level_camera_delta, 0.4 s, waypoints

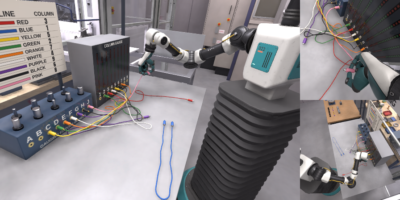R 22 364 983, 44 90 -3, -90 44 -4, 3, tips 17 34 106, 19 58 108, 7 45 62, -10 42 56, -22 42 51. Base. Camera 515, 4 48 87, 100 -8 0

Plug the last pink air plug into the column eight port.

R469498517503552511497t501505498i501496498m500500500r500500500l501499501 B500500500
